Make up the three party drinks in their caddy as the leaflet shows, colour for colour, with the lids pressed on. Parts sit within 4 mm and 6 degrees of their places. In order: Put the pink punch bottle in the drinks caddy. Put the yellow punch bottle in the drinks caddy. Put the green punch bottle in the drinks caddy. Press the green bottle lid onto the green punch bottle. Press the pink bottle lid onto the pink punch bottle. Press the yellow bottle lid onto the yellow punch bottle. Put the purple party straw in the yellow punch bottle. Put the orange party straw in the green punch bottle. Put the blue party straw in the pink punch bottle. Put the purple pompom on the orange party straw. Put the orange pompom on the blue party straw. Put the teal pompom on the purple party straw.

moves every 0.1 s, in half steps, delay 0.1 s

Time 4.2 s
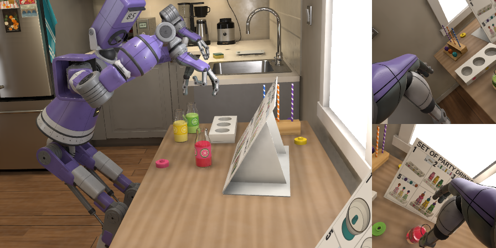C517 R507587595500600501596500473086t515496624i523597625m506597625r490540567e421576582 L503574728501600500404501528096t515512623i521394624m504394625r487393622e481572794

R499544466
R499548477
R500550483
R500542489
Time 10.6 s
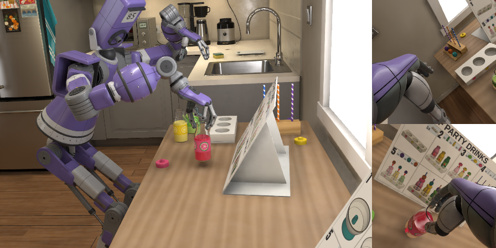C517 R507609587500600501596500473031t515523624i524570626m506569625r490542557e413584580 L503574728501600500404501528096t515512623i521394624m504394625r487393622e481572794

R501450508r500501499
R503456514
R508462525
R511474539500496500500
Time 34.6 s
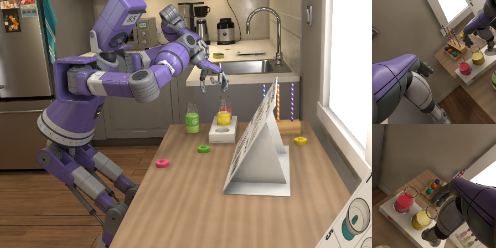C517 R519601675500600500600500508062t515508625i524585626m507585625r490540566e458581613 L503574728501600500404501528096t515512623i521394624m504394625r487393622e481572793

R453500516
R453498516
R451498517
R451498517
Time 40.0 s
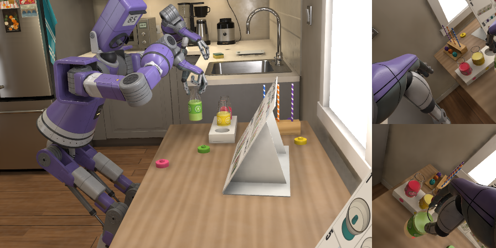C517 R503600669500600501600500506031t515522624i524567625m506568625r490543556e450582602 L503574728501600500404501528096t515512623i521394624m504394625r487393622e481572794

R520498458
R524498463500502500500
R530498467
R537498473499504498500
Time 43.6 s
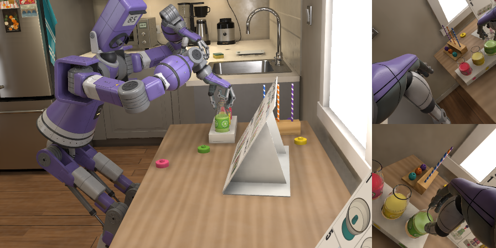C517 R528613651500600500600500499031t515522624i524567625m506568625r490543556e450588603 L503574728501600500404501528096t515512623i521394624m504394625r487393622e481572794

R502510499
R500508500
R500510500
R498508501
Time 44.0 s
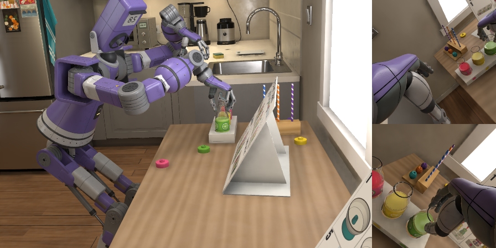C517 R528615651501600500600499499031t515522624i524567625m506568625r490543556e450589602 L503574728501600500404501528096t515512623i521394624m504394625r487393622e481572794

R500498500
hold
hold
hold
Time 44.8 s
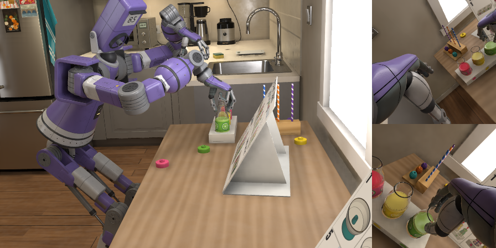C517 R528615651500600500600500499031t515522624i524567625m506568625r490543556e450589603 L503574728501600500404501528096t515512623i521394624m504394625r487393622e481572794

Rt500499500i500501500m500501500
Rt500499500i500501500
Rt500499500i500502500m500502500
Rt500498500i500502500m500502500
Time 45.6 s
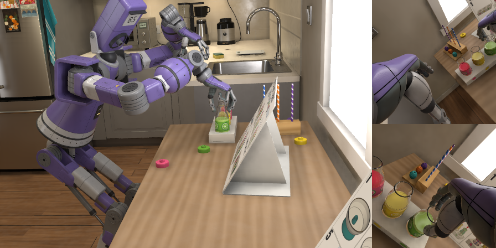C517 R528615651500600500600500499046t515515625i524576626m507576626r490542557e450589602 L503574728501600500404501528096t515512623i521394624m504394625r487393622e481572794

Rr500499505
Rr500500504
hold
hold
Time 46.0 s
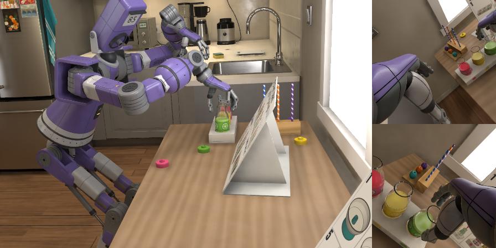C517 R528615651500600500600500499066t515506625i524587626m507587626r490540565e450589602 L503574728501600500404501528096t515512623i521394624m504394625r487393622e481572794

Rt500501500
hold
hold
R500494500
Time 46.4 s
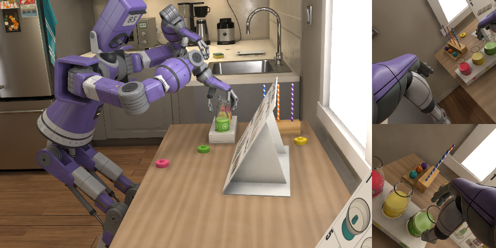C517 R528615651500600500600500499066t515506625i524588626m507587626r490540566e450589602 L503574728501600500404501528096t515512623i521394624m504394625r487393622e481572794

R500486500
R503474501
R502464499
R498458494
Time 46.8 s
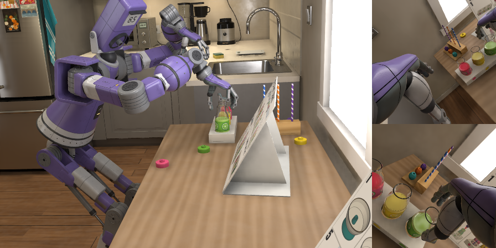C517 R528611651500600500600500499066t515506625i524588626m507587626r490540566e451586603 L503574728501600500404501528096t515512623i521394624m504394625r487393622e481572794

R493456488
R484468476
R478480466
R470490456
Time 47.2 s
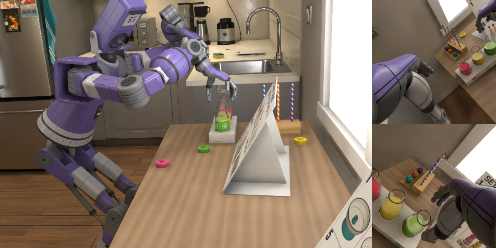C517 R527604648501600500600499499066t515506625i524588626m507587626r490540566e450583601 L503574728501600500404501528096t515512623i521394624m504394625r487393622e481572794

R468494452
R466498451
R464500452
R463500450
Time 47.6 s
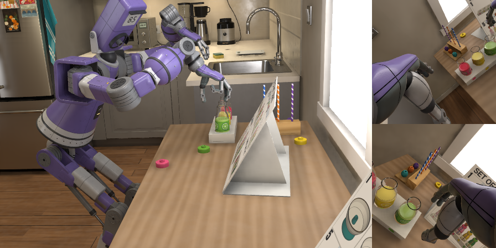C517 R519602637501600500600499499066t515506625i524588626m507587626r490540566e440584592 L503574728501600500404501528096t515512623i521394624m504394625r487393622e481572794

R466502451
R469508454
R471518460
R479530469
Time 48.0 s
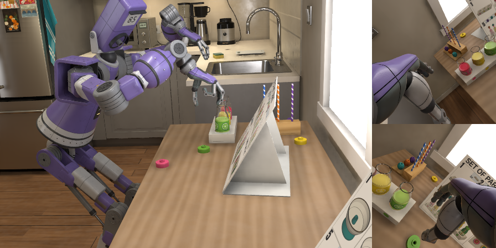C517 R512603628501600500600499499066t515506625i524588626m507587626r490540566e430585586 L503574728501600500404501528096t515512623i521394624m504394625r487393622e481572794

R486544480
R491554488
R495560493
R494564491
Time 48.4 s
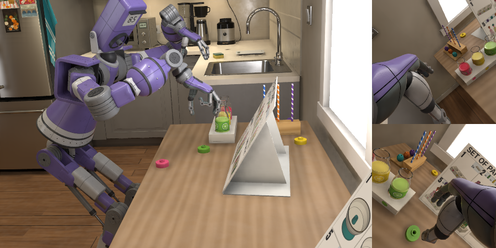C517 R509611624501600500600499499066t515506625i524588626m507587626r490540566e426588584 L503574728501600500404501528096t515512623i521394624m504394625r487393622e481572794

R493562492
R494562491
R497558493
R499554492
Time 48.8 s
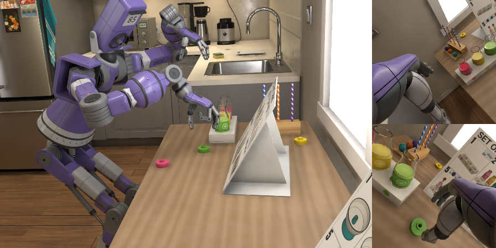C517 R508624622500600500600500499066t515506625i524588626m507587626r490540566e421593583 L503574728501600500404501528096t515512623i521394624m504394625r487393622e481572794

R499548492
R500532494
R499520496
R499506498
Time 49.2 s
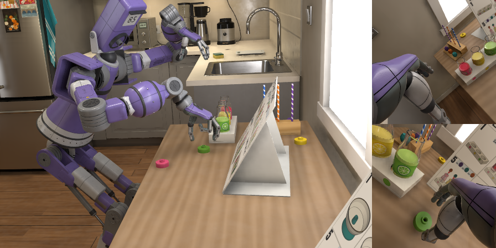C517 R508634621500600500600500499066t515506625i524588626m507587626r490540566e419597583 L503574728501600500404501528096t515512623i521394624m504394625r487393622e481572794

hold
hold
R500502500
hold
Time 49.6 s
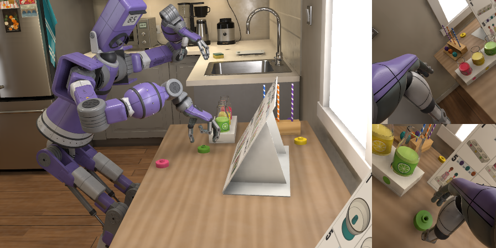C517 R508635620500600500600500499066t515506625i524588626m507587626r490540566e419597583 L503574728501600500404501528096t515512623i521394624m504394625r487393622e481572794

R498506501
R498508501
R500512500
R500512500
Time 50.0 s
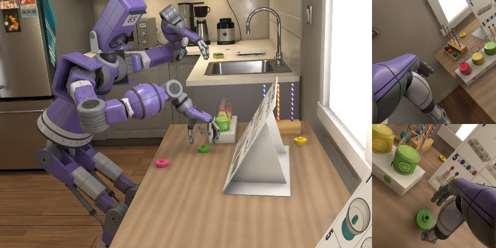C517 R508636621500600500600500499066t515506625i524588626m507587626r490540566e418598583 L503574728501600500404501528096t515512623i521394624m504394625r487393622e481572794

R500512500
R500512500
R500512500
R501512502
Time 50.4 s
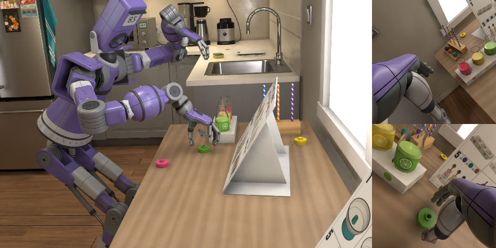C517 R508639620500600500600500499066t515506625i524588626m507587626r490540566e418599583 L503574728501600500404501528096t515512623i521394624m504394625r487393622e481572794

R501512502
R501512502
R500512500
R500512500
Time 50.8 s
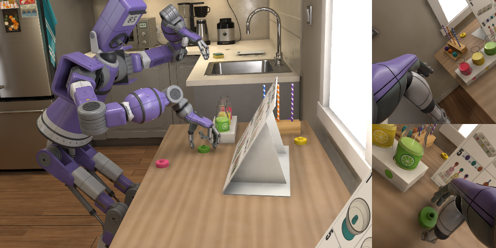C517 R508641621500600500600500499066t515506625i524588626m507587626r490540566e418599583 L503574728501600500404501528096t515512623i521394624m504394625r487393622e481572794

R500512500
R501510502
R501508502
hold
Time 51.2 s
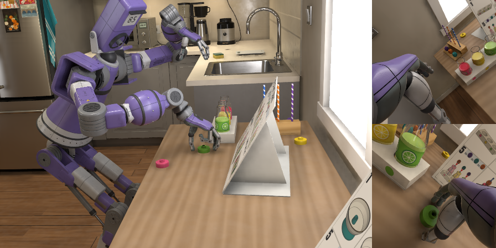C517 R508644621500600500600500499066t515506625i524588626m507587626r490540566e418600584 L503574728501600500404501528096t515512623i521394624m504394625r487393622e481572794

hold
hold
hold
Rt500504500i499496500m500495500
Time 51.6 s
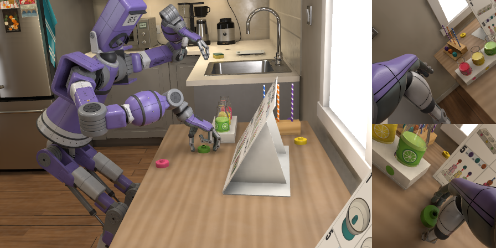C517 R508644621500600500600500499066t515506625i524588626m507587626r490540566e418601584 L503574728501600500404501528096t515512623i521394624m504394625r487393622e481572794

hold
Rt500504500i500496500m500495500
Rt500504500i500496500m500495500
Rt500504500i500496500m500495500
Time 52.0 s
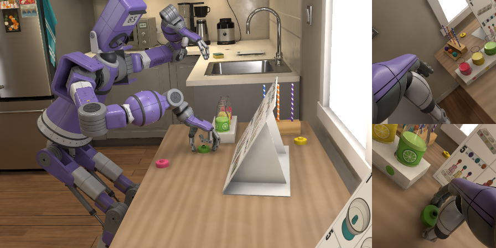C517 R508644621500600500600500499057t515510625i524583626m507582626r490540566e418600584 L503574728501600500404501528096t515512623i521394624m504394625r487393622e481572794

Rt500504500i500495500m500495500
Rt500504500i500495500m500494500
Rt500504500i500495500m500494500
Rt500504500i500494500m500494500
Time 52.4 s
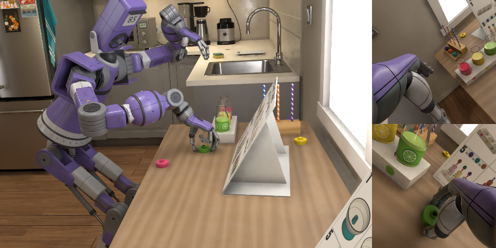C517 R508644621500600500600500499046t515515625i524577626m507575626r490540566e418600584 L503574728501600500404501528096t515512623i521394624m504394625r487393622e481572794

Rt500504500i500494500m500494500
Rt500499500i500494500m500500499
Rt500505499i500498499m500497498
Rt501516497i499494498m500493497r500500498
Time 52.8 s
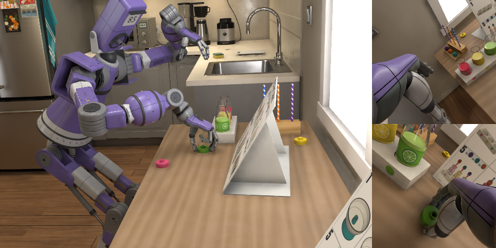C517 R508644621500600500600500499042t515515625i524572626m507572626r490540566e418600584 L503574728501600500404501528096t515512623i521394624m504394625r487393622e481572794

Rt502522496i499493498m499490497r500500497
Rt502522495i499490498m499489497
Rt502521496r500500497
Rr500500497
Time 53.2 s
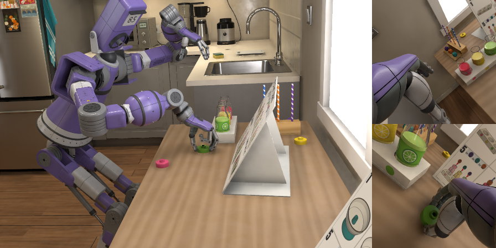C517 R508644621500600500600500499039t515518624i524572625m506571625r490540563e418600584 L503574728501600500404501528096t515512623i521394624m504394625r487393622e481572794

R500496500t502529492i498486496m500486495
R500492500t502531492i498485497m500485495r500500497
R500480500t502533490i498484496m500483494
R500468500r500501497
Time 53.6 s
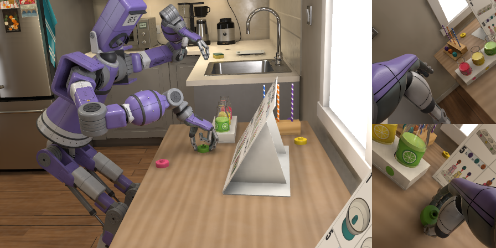C517 R508643621500600500600500499038t515518624i524572625m506571625r490540560e418600584 L503574728501600500404501528096t515512623i521394624m504394625r487393622e481572794

R500456500
R500450500
R503446503i498484496r500501499
R506446509
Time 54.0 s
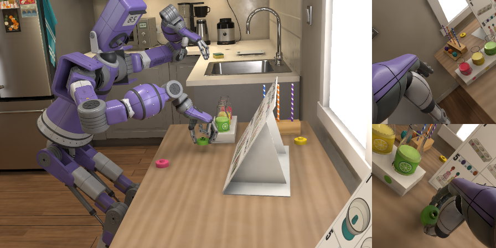C517 R508635621501600500600499499038t515518624i524571625m506571625r490541557e419597583 L503574728501600500404501528096t515512623i521394624m504394625r487393622e481572794

R510444513
R508442516r500501499
R510442515
R510444513
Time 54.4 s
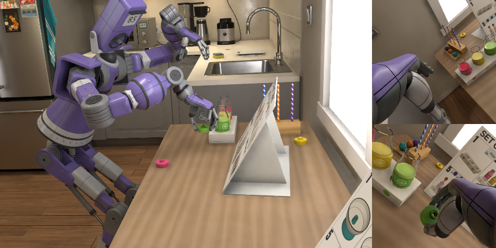C517 R509623623501600500600499499038t515518624i524571625m506571625r490542556e423593584 L503574728501600500404501528096t515512623i521394624m504394625r487393622e481572794

R510442513
R507444512
R508448516
R512456521
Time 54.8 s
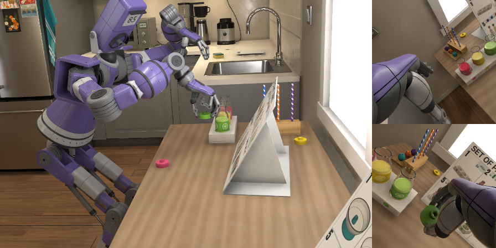C517 R511610626500600500600500499038t515518624i524571625m506571625r490543556e430588586 L503574728501600500404501528096t515512623i521394624m504394625r487393622e481572794

R517466528
R524476534
R529486540
R532494543
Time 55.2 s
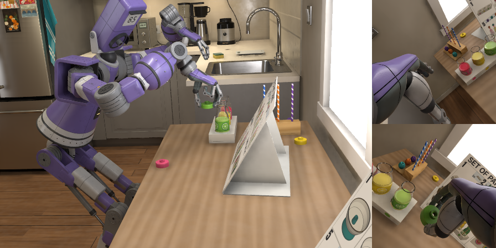C517 R515603633500600500600500499038t515518624i524571625m506571625r490543556e438585591 L503574728501600500404501528096t515512623i521394624m504394625r487393622e481572794

R533500545
R535500546
R535502544
R533502547
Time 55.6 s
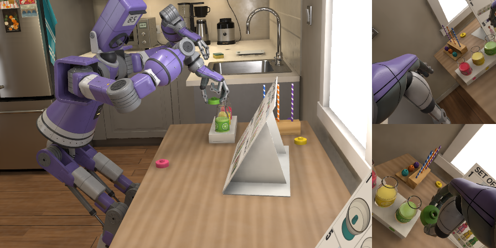C517 R521603641500600500600500499038t515518624i524571625m506571625r490543556e444584596 L503574728501600500404501528096t515512623i521394624m504394625r487393622e481572794

R527508541
R518516529
R510522520
R504518511
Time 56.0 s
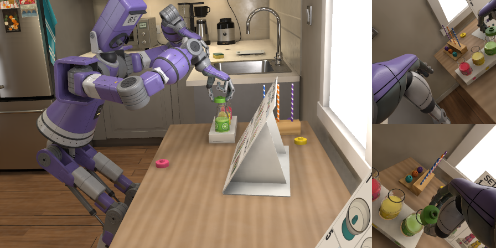C517 R527605650500600500600500499038t515518624i524571625m506571625r490543556e451585603 L503574728501600500404501528096t515512623i521394624m504394625r487393622e481572794

R502510506
R501504502
hold
hold
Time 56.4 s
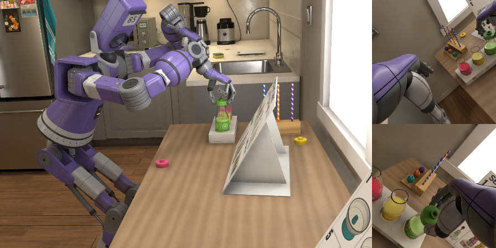C517 R528607651500600500600500499038t515518624i524571625m506571625r490543556e451586603 L503574728501600500404501528096t515512623i521394624m504394625r487393622e481572794

hold
hold
hold
hold
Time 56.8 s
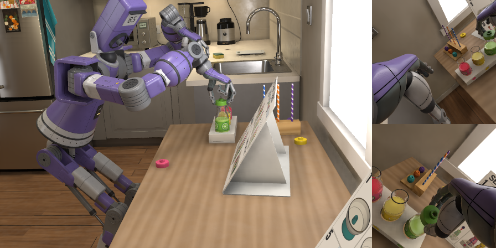C517 R528607651500600500600500499038t515518624i524571625m506571625r490543556e451586603 L503574728501600500404501528096t515512623i521394624m504394625r487393622e481572794

R500502500
R500504500
R500506500
R500506500
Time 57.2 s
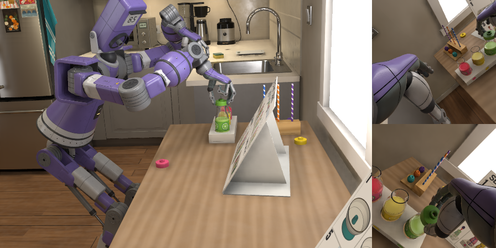C517 R528608651500600500600500499038t515518624i524571625m506571625r490543556e451586603 L503574728501600500404501528096t515512623i521394624m504394625r487393622e481572794

R499506498
R499506498
R500506500
R500506500
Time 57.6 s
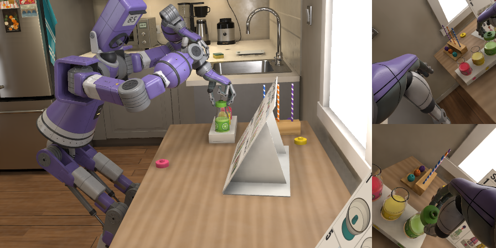C517 R528609651500600500600500499038t515518624i524571625m506571625r490543556e451587603 L503574728501600500404501528096t515512623i521394624m504394625r487393622e481572794

R500508500
hold
R498508501t503534490i497482495m500482494
R500510500t504538488i497480495m500481493
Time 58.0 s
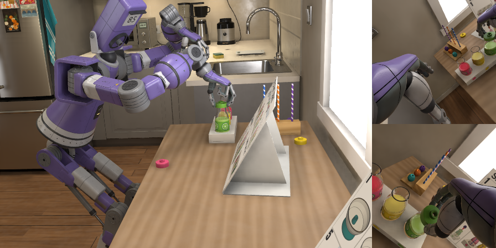C517 R528610651501600500600499499038t515518624i524571625m506571625r490543556e451587603 L503574728501600500404501528096t515512623i521394624m504394625r487393622e481572794

R500514500t504539486i497479494m499480492
R500500500t504540486i497480494
hold
hold
